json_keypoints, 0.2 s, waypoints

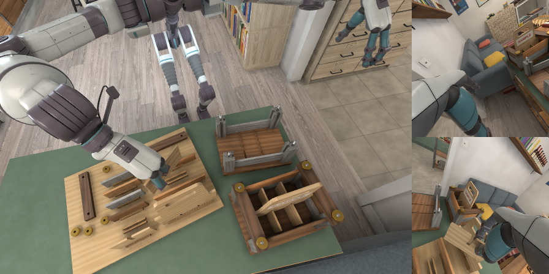R 863 -255 1027, 1 1 -100, 78 63 1, 0, tips 21 46 152, 35 67 154, 4 66 154. L 679 498 1046, 0 1 -100, -100 -1 0, 119, tips 21 14 152, 30 -130 154, 6 -130 154. Camera 1088 -155 1523, -49 11 -86, 34 94 -7
{"right": {"points": [861.8, -256.2, 1146.8, 855.6, -261.6, 1026.7, 871.1, -249.1, 1027.0], "thumb": [21.4, 46.3, 152.5], "index": [34.5, 66.6, 154.3], "middle": [4.3, 65.9, 153.7]}, "left": {"points": [678.7, 497.6, 1166.1, 609.5, 497.9, 1046.0, 748.5, 498.7, 1046.3], "thumb": [21.4, 13.5, 151.9], "index": [29.9, -129.6, 153.6], "middle": [5.8, -130.1, 154.5]}}

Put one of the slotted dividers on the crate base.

{"right": {"points": [848.1, -195.3, 1148.7, 842.6, -200.8, 1028.6, 856.0, -185.8, 1028.9], "thumb": [23.6, 77.6, 139.3], "index": [29.6, 49.6, 146.3], "middle": [7.0, 50.3, 145.0]}, "left": {"points": [679.0, 497.8, 1165.8, 609.8, 498.1, 1045.6, 748.8, 498.9, 1046.0]}}
